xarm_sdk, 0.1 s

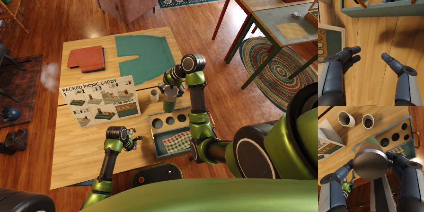R 488 -175 1091, 0 -1 -100, -38 -92 1, 66, tips 0 -43 145, 12 40 147, -12 40 147. L 370 76 858, 45 -22 -87, -89 -4 -45, 48, tips 0 33 146, 12 -31 147, -12 -32 147. Base. Camera 96 -15 1743, 45 -11 -89, -23 -97 0
right.set_servo_cartesian([487.7, -174.9, 1091.1, 179.6, -0.1, -22.4])
right.set_gripper_position(446)
right.move_thumb(0.0, -43.4, 145.0)
right.move_index(11.5, 39.7, 146.5)
right.move_middle(-11.5, 40.0, 146.6)
left.set_servo_cartesian([369.6, 75.6, 858.2, -152.7, -12.4, -93.5])
left.set_gripper_position(322)
left.move_thumb(0.0, 33.1, 145.7)
left.move_index(11.5, -31.5, 146.7)
left.move_middle(-11.5, -32.0, 146.7)
base.move(0.0, 0.0, 0.0)

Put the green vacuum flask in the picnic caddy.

right.set_servo_cartesian([445.4, -109.4, 1061.4, 180.1, 0.0, -25.6])
right.set_gripper_position(346)
right.move_thumb(0.0, -19.8, 141.1)
right.move_index(11.5, 19.9, 143.5)
right.move_middle(-11.5, 20.1, 143.5)
left.set_servo_cartesian([369.2, 75.4, 858.4, -152.7, -12.4, -93.5])
left.move_thumb(0.0, 32.9, 145.7)
left.move_index(11.5, -31.6, 146.7)
left.move_middle(-11.5, -31.8, 147.0)
base.move(-0.1, -0.1, 0.0)
